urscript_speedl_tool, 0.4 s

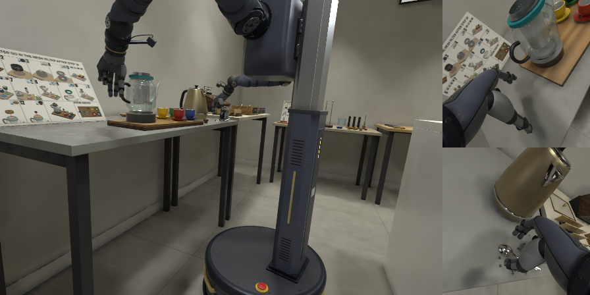R -17 78 1577, 0 100 0, -69 1 73, 54, tips 15 12 125, 24 80 126, 6 80 126, -10 40 66, -22 39 59. L -353 -1 840, 0 100 0, 58 0 -81, 96, tips 15 12 123, 24 -106 124, 7 -106 126, -10 -40 66, -21 -39 60. Base. Camera 931, 1 19 98, 100 -7 0

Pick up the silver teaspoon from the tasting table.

speedl(in_tool([0.002, 0.000, 0.008, 0.00, 0.00, 0.00]), a=5) # right
rq_move(124) # right
set_thumb([0.000, 0.001, -0.001]) # right
set_index([0.000, -0.002, 0.000]) # right
set_middle([0.000, -0.002, 0.000]) # right
set_ring([0.000, 0.000, 0.000]) # right
set_little([0.000, 0.000, 0.000]) # right
speedl(in_tool([0.000, 0.000, 0.000, 0.00, 0.00, 0.00]), a=5) # left
rq_move(0) # left
set_thumb([0.000, 0.000, 0.000]) # left
set_index([0.000, 0.000, 0.000]) # left
set_middle([0.000, 0.000, 0.000]) # left
set_ring([0.000, 0.000, 0.000]) # left
set_little([0.000, 0.000, 0.000]) # left
set_base([0.000, 0.000, 0.000])
